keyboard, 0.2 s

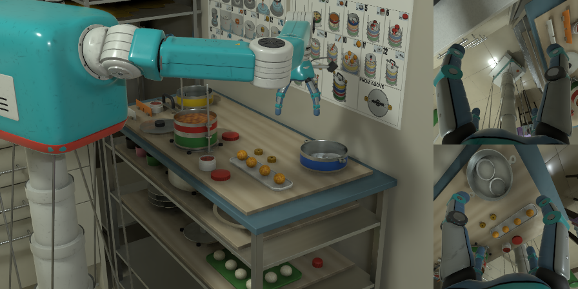R 203 549 1547, 0 100 -2, -78 -1 -62, 126, tips 0 -77 120, 69 0 123, 0 69 124, -69 0 123. L -506 484 1917, 0 100 1, 66 0 76, 126, tips 0 83 117, 83 0 117, 0 -82 117, -83 0 117. Base. Camera 750, -1 39 92, 100 2 0

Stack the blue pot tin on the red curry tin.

R> d34 f27 w8 q14 thumb 0 -5 -2 index 11 0 -4 middle 0 12 -4 ring -11 0 -4
